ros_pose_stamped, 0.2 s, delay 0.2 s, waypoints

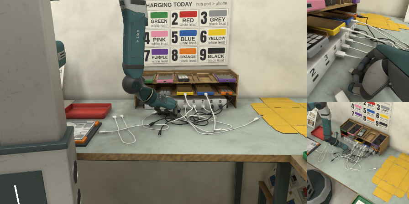R 245 -468 817, 53 -18 -83, -32 -95 0, 5, tips 18 32 107, 18 61 108, 6 43 74. Base. Camera -742 -263 1178, 95 -14 -29, -15 -99 -3
pose: {position: {x: 0.2454, y: -0.4684, z: 0.8171}, orientation: {x: 0.943, y: -0.157, z: 0.288, w: 0.049}}
gripper: {position: 0.0049}
thumb: {thumb_x: 0.0181, thumb_y: 0.0323, thumb_z: 0.1065}
index: {index_x: 0.0180, index_y: 0.0609, index_z: 0.1078}
middle: {middle_x: 0.0063, middle_y: 0.0433, middle_z: 0.0743}
base: {forward: 0.0000, left: 0.0000, turn_left: 0.000}

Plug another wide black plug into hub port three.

pose: {position: {x: 0.2457, y: -0.4682, z: 0.8162}, orientation: {x: 0.944, y: -0.158, z: 0.287, w: 0.049}}
gripper: {position: 0.0000}
thumb: {thumb_x: 0.0196, thumb_y: 0.0494, thumb_z: 0.0969}
index: {index_x: 0.0220, index_y: 0.0426, index_z: 0.0966}
middle: {middle_x: 0.0064, middle_y: 0.0433, middle_z: 0.0695}
base: {forward: 0.0001, left: 0.0000, turn_left: 0.001}
